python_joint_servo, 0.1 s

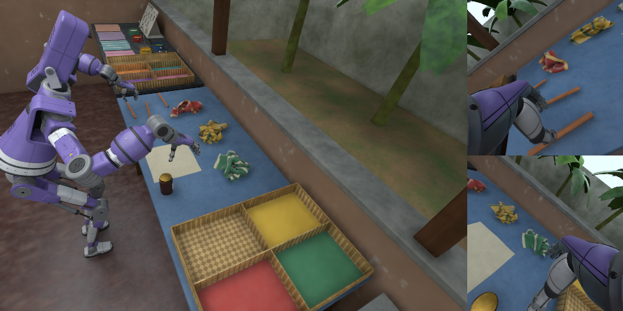R joints 94 80 -40 93 86 -77 1, 519 -441 263, 0 0 -100, 98 17 0, 96, tips 15 -12 123, 21 106 124, 4 106 125, -13 107 122. L joints 69 98 -54 128 55 -47 53, 431 369 104, 0 0 -100, -100 -7 0, 45, tips 15 -16 124, 21 -77 126, 4 -77 125, -12 -77 122. Torso joints 375. Base. Camera 257 -1255 1025, 41 63 -66, 88 -45 11
right.servo_j([1.634, 1.388, -0.699, 1.631, 1.493, -1.337, 0.016])
right.gripper.move(0.096)
right.move_thumb(0.015, -0.012, 0.123)
right.move_index(0.021, 0.106, 0.124)
right.move_middle(0.004, 0.106, 0.125)
right.move_ring(-0.013, 0.107, 0.122)
left.servo_j([1.197, 1.702, -0.948, 2.237, 0.954, -0.816, 0.922])
left.gripper.move(0.045)
left.move_thumb(0.015, -0.016, 0.124)
left.move_index(0.021, -0.077, 0.126)
left.move_middle(0.004, -0.077, 0.125)
left.move_ring(-0.012, -0.077, 0.122)
torso.move(0.375)
base.move(0.000, 0.000, 0.000)

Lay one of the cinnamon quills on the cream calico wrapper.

left.servo_j([1.163, 1.703, -0.993, 2.204, 0.899, -0.750, 0.945])
left.gripper.move(0.040)
left.move_thumb(0.015, -0.019, 0.124)
left.move_index(0.021, -0.073, 0.126)
left.move_middle(0.004, -0.073, 0.125)
left.move_ring(-0.012, -0.073, 0.122)
